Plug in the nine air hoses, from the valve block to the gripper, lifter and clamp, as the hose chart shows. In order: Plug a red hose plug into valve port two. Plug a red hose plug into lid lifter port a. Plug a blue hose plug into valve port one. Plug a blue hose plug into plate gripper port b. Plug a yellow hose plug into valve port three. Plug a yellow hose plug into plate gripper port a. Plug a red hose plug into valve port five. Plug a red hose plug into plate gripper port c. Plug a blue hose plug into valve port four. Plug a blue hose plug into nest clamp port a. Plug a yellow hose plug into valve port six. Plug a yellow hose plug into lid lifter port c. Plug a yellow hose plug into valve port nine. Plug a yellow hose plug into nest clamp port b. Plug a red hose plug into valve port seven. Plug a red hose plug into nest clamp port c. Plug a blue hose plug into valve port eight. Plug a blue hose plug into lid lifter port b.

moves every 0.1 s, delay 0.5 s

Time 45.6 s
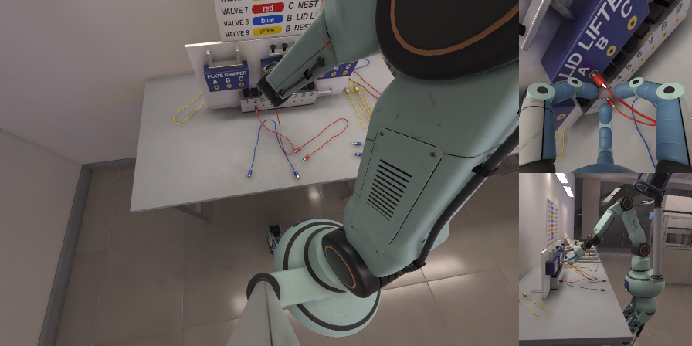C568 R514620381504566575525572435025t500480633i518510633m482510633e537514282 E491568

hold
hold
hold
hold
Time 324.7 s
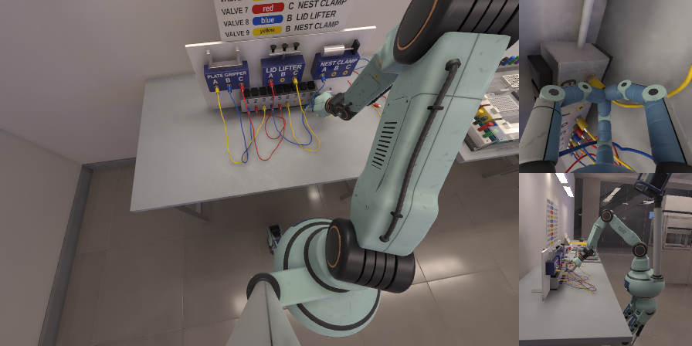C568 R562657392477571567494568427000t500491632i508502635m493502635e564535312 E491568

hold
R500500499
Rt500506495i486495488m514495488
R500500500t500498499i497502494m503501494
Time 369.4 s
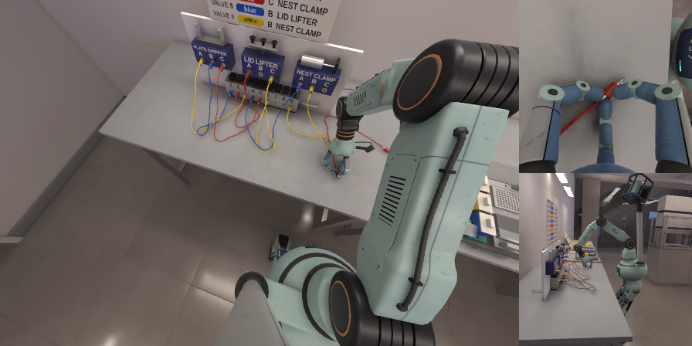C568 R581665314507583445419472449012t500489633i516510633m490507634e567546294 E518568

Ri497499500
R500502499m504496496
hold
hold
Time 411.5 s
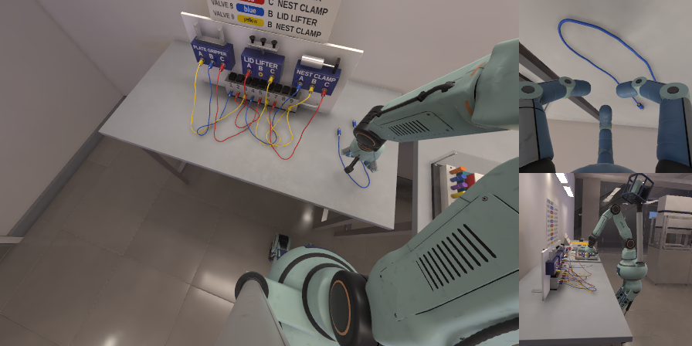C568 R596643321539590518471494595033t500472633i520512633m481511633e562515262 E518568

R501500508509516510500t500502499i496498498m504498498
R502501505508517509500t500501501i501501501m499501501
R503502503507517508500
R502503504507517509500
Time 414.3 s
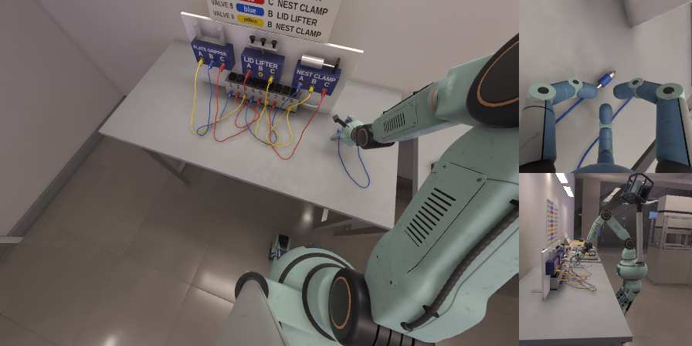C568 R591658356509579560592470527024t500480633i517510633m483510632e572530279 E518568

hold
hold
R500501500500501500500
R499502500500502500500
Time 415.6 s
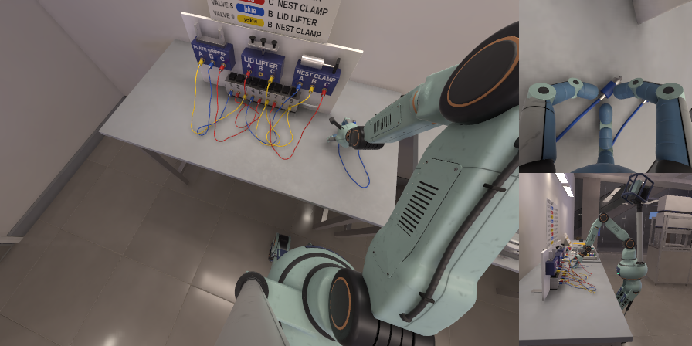C568 R591664359510579561592470524023t500481632i517510633m483511632e574537286 E518568

R500502500t500504500m504497500
Rt500500499m505497500
Rt500499500m505497500
Rt500500499m500499500
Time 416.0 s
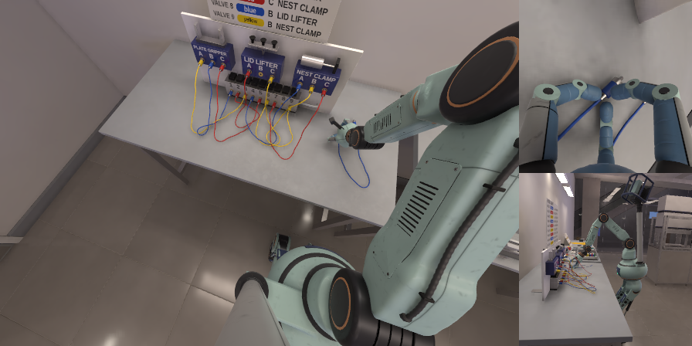C568 R591665359510579560592470524015t500486632i514508633m487509632e574537286 E518568

Rt500503499i496498498m502498497
R500502501t500504498i494497497m504498496
hold
R500503500i495496497
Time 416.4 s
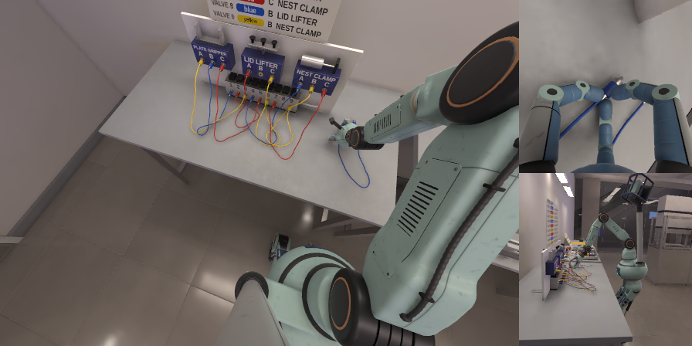C568 R591665359510579561592469524010t500489633i513509633m490506633e574537286 E518568

hold
R500502500i496497498
hold
hold
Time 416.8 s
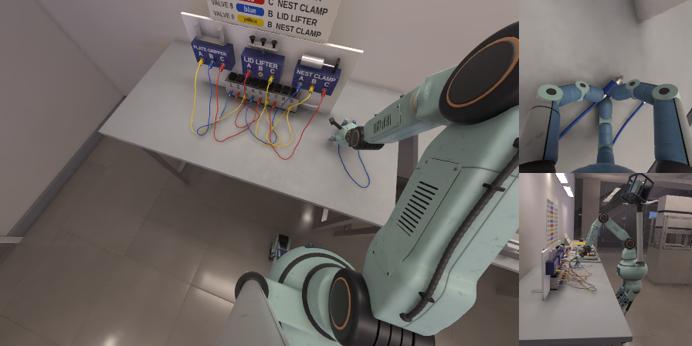C568 R591665359510579561592469524009t500489632i513508633m491505632e574537286 E518568

R500497500500500500500
R500493500
R500489501t500503498i497498499m504497497
R500486500t500504498i497498499m505496496
R498481498t500505497i497498498m506496495
R495477496501501500500t500505497i497498498m506495495
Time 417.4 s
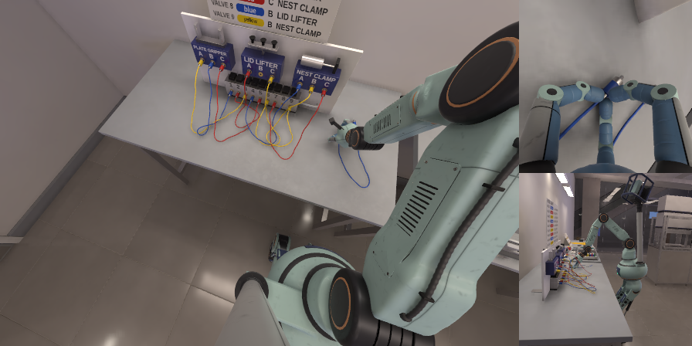C568 R591665359510579561592469524007t500489632i511507631m492505632e574537286 E518568

R491470492501502500500t500506496i497498498m507494494
R485465487502502500500i497498499m508493494
R478461480503503500500t500507496i496498498m509493493
R472461476503504500500
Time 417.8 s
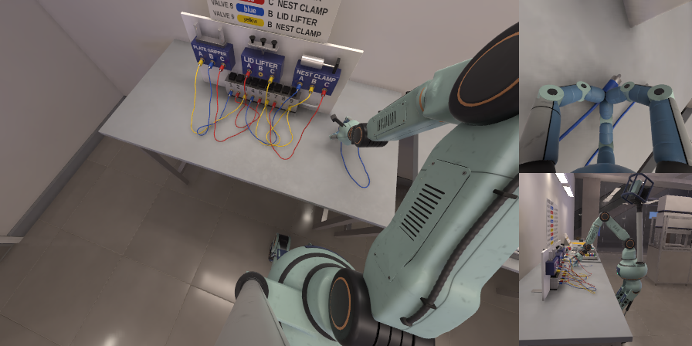C568 R591659358510579561592469524003t500490632i508504629m492506632e573534283 E518568

R469466481504503500500t500508495i495497497m510492492
R468474489504503500500t500508495i494497496m511491491
R468479493503503500500t500509494i493496495m512491490
R469483494502502500500t500508495i494497496m510491491
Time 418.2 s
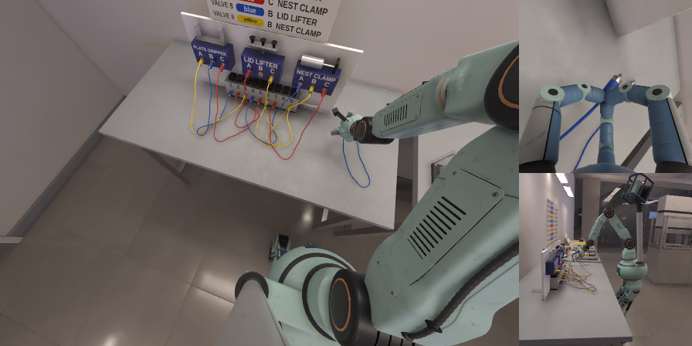C568 R586645354512577563593469521002t500491632i507503629m493506632e568524274 E518568

R469485493502502500500t500507496i496498498m509492493
R468487493501503501500
R462490497501503501500i496498497
R455494503502503501500
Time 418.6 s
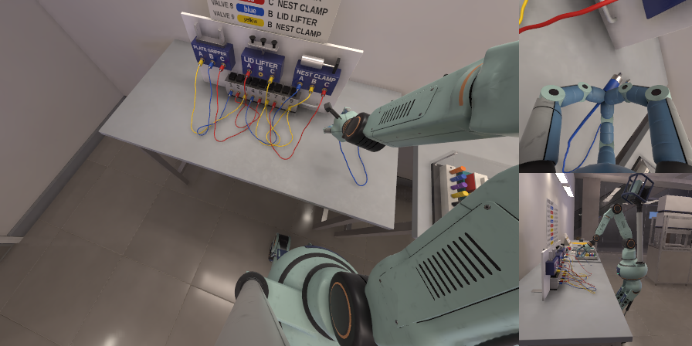C568 R572632347516573566594468514001t500491632i506503629m493507633e560513259 E518568

R447498509503504500500
R444502513503504500500
R447507517502503500500
R452512522501503500500
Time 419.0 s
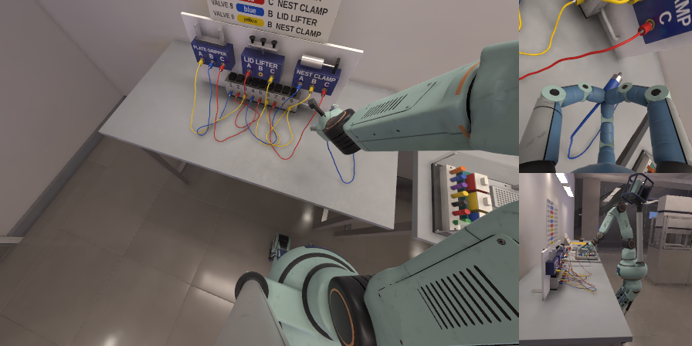C568 R558625344518572567594468509001t500491633i506503630m493507633e554510252 E518568

R458516528502503501500t500508494i495497496m510491491
R465520532503502501500t500507495i495497497m509492492
R480529536t500508495i494497496m510491491
R495538538501500500500t500509494i493496495m512490490
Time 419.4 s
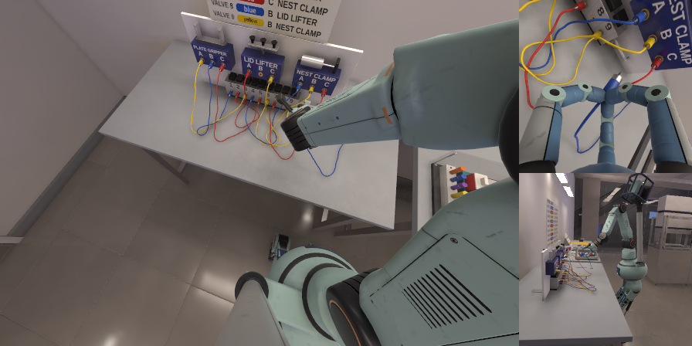C568 R535625348522569569594467503001t500492633i506503630m493507633e546512256 E518568

R506540533t500510493i492496494m513490489
R510537527501500501500
R510531520m513489488
R510526515
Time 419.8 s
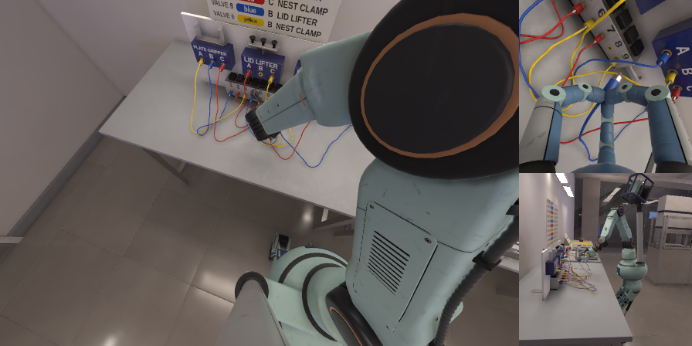C568 R518633361525568569595468498001t500491633i506503630m493507633e533521269 E518568

R508519511
R506513507t500509494i493496495m511490490
R503507503t500508495i495497497m509491492
R501502501
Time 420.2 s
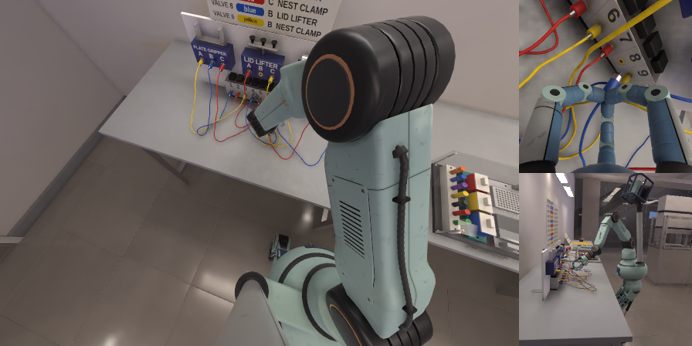C568 R520649374525567569595468497001t500492633i506503630m494507634e529536284 E518568

hold
Rm510491491
hold
R502500503499502500500
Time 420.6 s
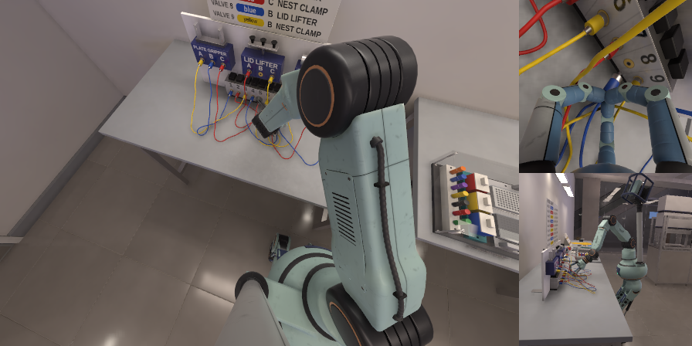C568 R523657378525567570595468497001t500492633i506503630m494507634e529543290 E518568

R502500506497504501500
R502500507496505501500
R502499506496505501500
R502499506497505501500
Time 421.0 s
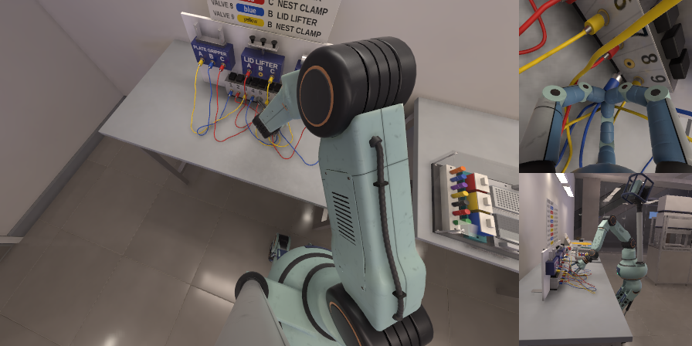C568 R523657379525567570595468497001t500492633i506503630m493507634e529543291 E518568

R502499506497505501500
R502500506498503501500
R502500506
R502500506
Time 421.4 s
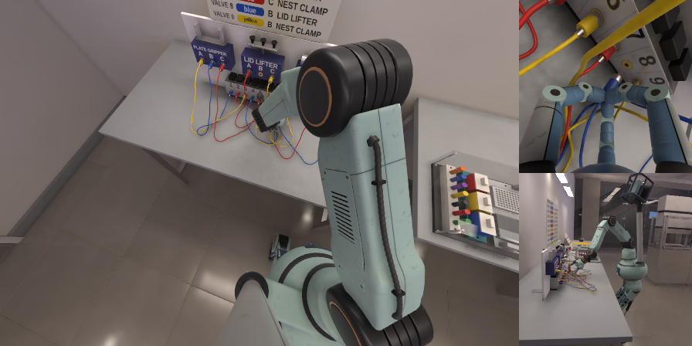C568 R524657381528570565595469493001t500492633i506503630m493507634e529544291 E518568

R501500506
R502500506
R502500507i494497496
R503500509t500509494i493496495m512490490
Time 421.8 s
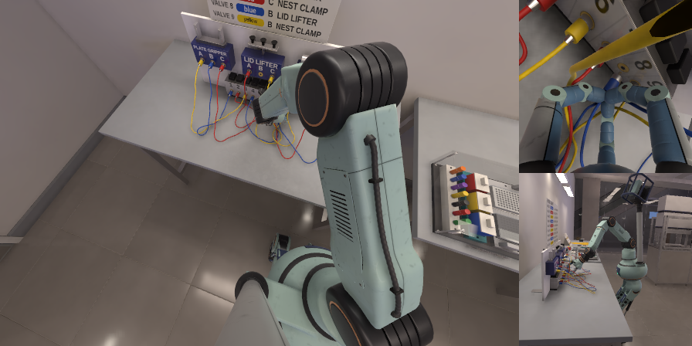C568 R525657383530573561595470489001t500492633i506503630m493507634e529546292 E518568

R504500511t500510493i492495494m513489489
R505500512t500511492i492495493m514489487
R506500513m514489488
R505501511
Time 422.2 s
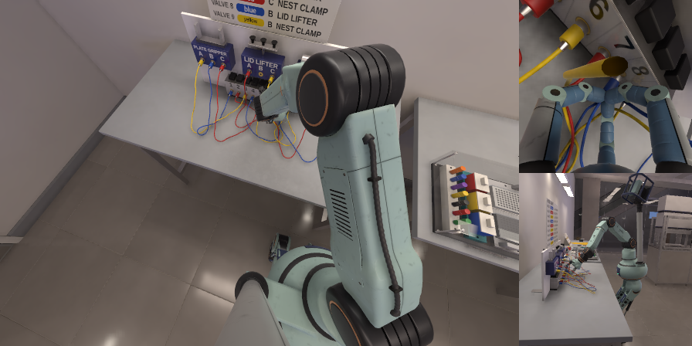C568 R526657385530573561595470489001t500492633i506503630m493507634e530547294 E518568

R505501512
hold
hold
R504501508
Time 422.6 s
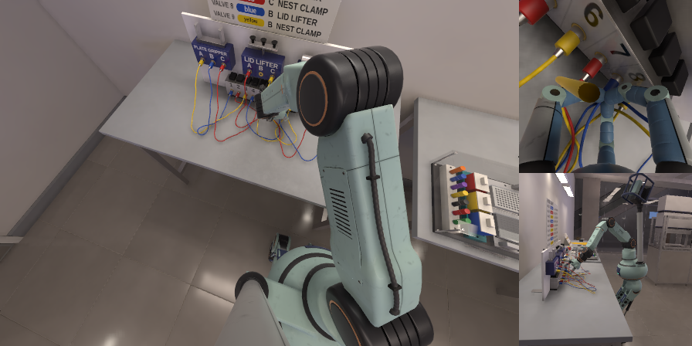C568 R526657388530573561595470489000t500492633i506503630m493507634e530548295 E518568

R503501504
R502501501
R501501499
R501501499
hold
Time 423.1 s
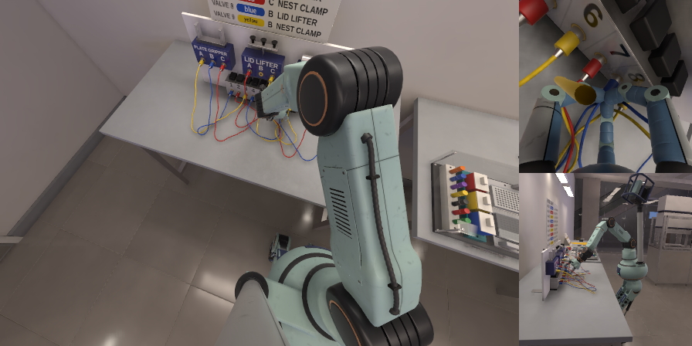C568 R526657388530573561595470490001t500491632i506503629m493506633e530548295 E518568

hold
Rt500509493i493496494m511491489
Rt500501496i500501498m503496494
R500501501t500492499i508505502m493501498
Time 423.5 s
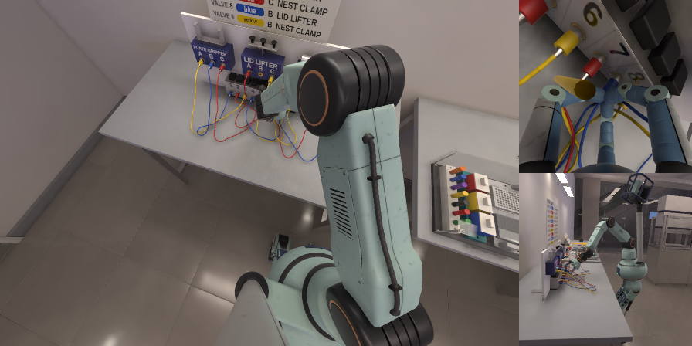C568 R526657387530573561595470489000t500491633i506503630m493506634e530547294 E518568

Rt500489500i511507503m489503499
R500500500t500488502i511507504m488504501
Rt500490501i509506503m493503501
Rt500492501i504503501
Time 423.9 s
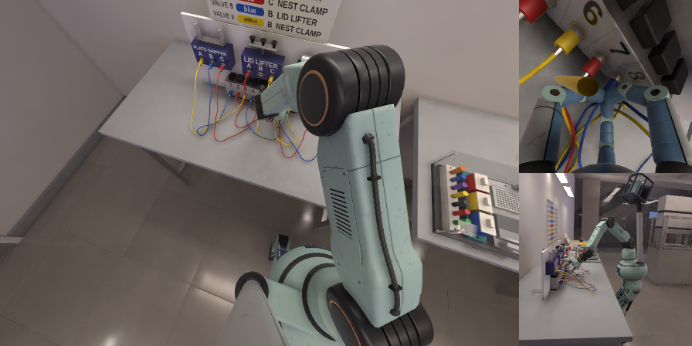C568 R526657386530573561595470489000t500491633i506503630m494506634e530547294 E518568

Ri501500500m499501500
Ri499499500
Rt500497502m499501501
R499500501
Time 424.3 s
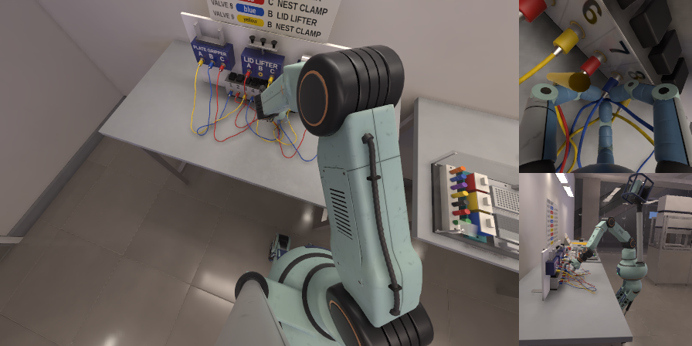C568 R526657387530573561595470489018t500483632i515508632m485508632e530547294 E518568

Rt500498502
R499499500t500499502
R498498499m500501500
R498496497t500499501
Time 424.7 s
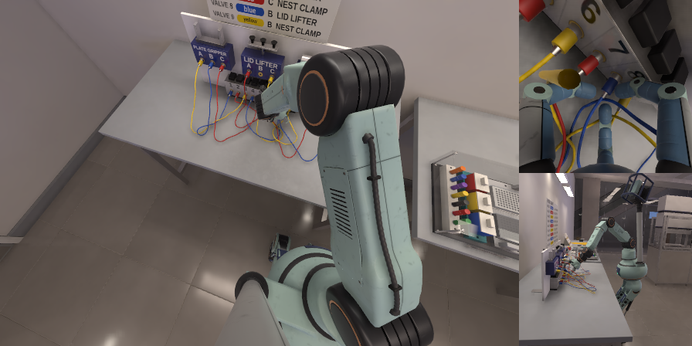C568 R526657387530573561595470489026t500478632i518510633m483510632e530547294 E518568

R497492495t500499500
R496490492
R496489491t500501500
R497492493m500499500
R499496497t500502499
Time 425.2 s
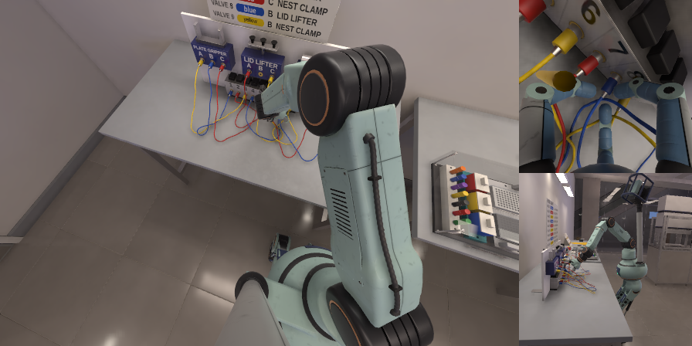C568 R526656386530573561595470489025t500478633i517510633m482510633e530547293 E518568

hold
hold
hold
R497496491
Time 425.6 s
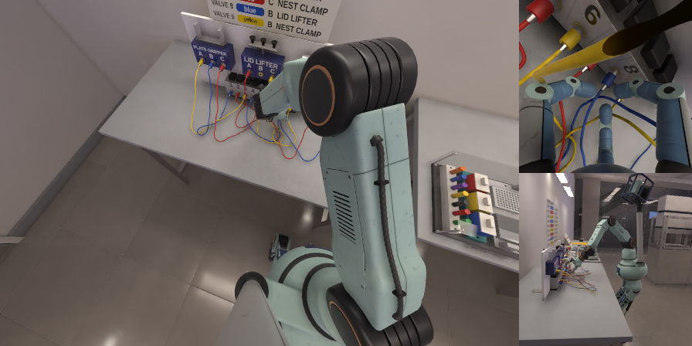C568 R525652383530573561595470489026t500478633i517510633m482511633e530543291 E518568

R493490482
R491484473
R491480467
R494470463500500501500
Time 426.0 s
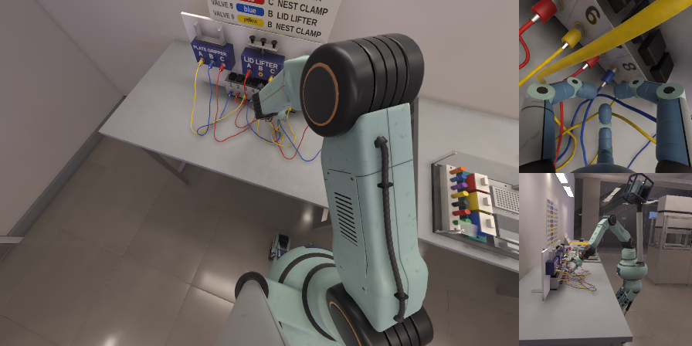C568 R525651383530573561595470489025t500480633i517510633m482510633e530542290 E518568

R499461462501499501500
R510456465501500502500
R520457470501501502500
R534466473499504501500
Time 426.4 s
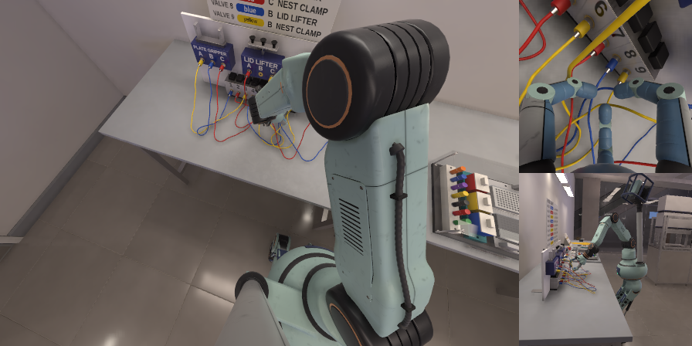C568 R522646374530573562595470489025t500480633i517510633m482510633e529537286 E518568

R546479475498506500500
R552490479497508499500
R555495481496510499500
R556497481496511499500
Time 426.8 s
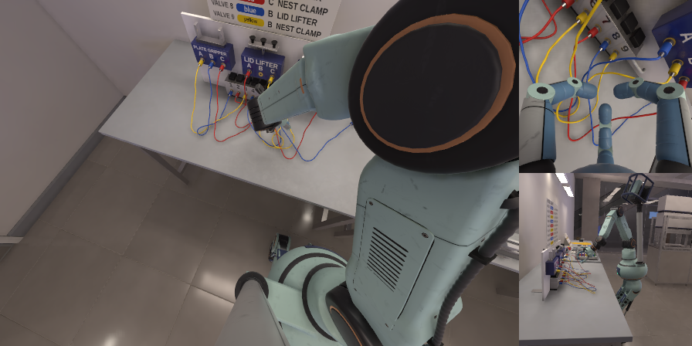C568 R523629358527572563596473489025t500480633i517510633m482510633e534522270 E518568

R557499482497511499500
R557503487497512499500
R556508494496513499500
R551517509496511499500
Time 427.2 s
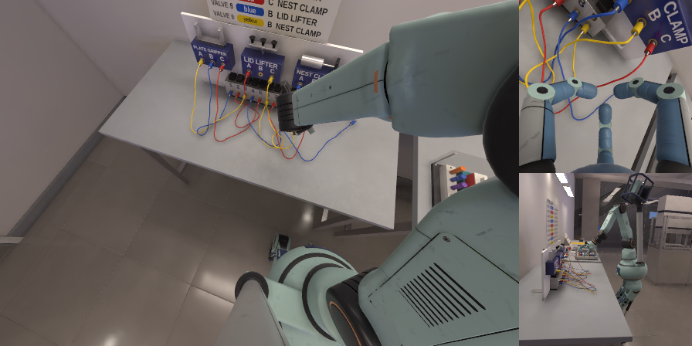C568 R543621348533574559594473481025t500480633i517510633m482510633e544512257 E518568

R545525523496510499500
R538530532497508499500
R532533535498506500500
R527533533499505500500
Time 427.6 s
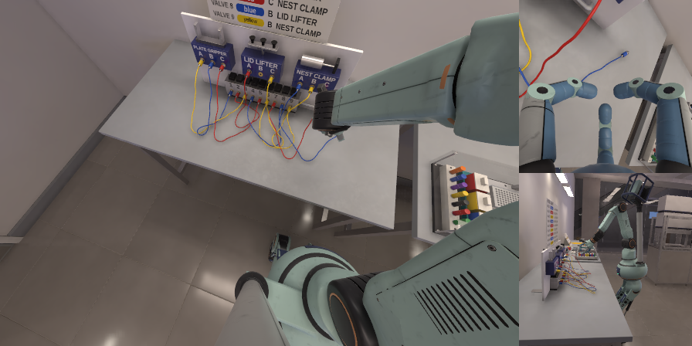C568 R568622341542576549590471467025t500480633i517510633m482510633e551510252 E518568

R523531528500504500500
R518527520
R514523514
R510518510501500500500
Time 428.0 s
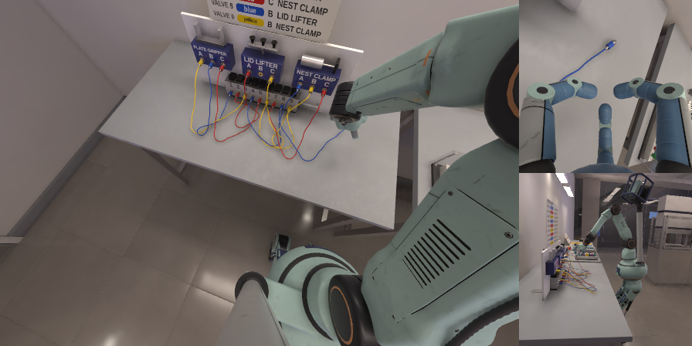C568 R587633350548579539585469457025t500480633i517510633m482510633e556517266 E518568

R506513507
R503507503
hold
hold
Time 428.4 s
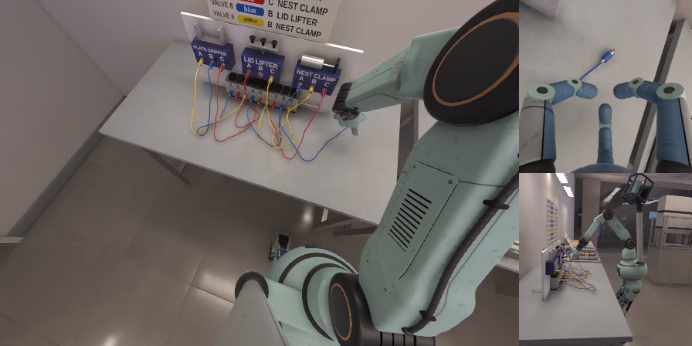C568 R596646360550579535583469453025t500480633i517510633m482510633e560529281 E518568

R505506505500499500500
R510512511500498500500
R513515514500497500500
R512514514500496500500
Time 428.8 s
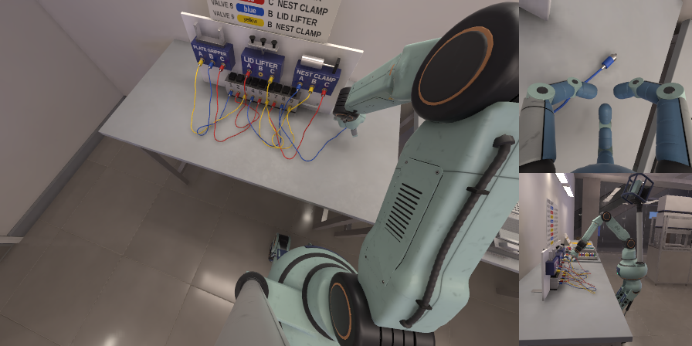C568 R599650363550579536583469453025t500480633i517510633m482510633e562534286 E518568

R512513513500497500500
R511514512501497500500
R508513509
R505511505
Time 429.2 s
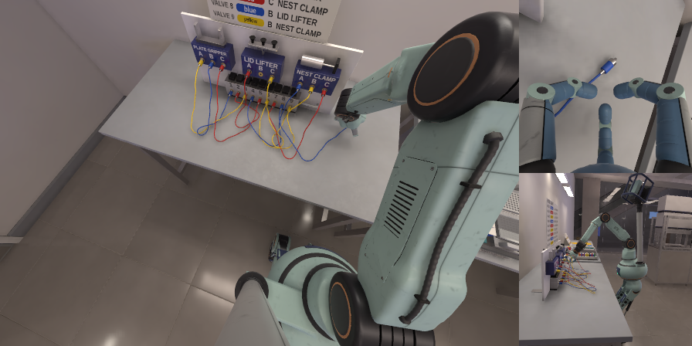C568 R601654366549579537584469455025t500480633i517510633m482510633e563536288 E518568

R503508502
R501505501
hold
hold
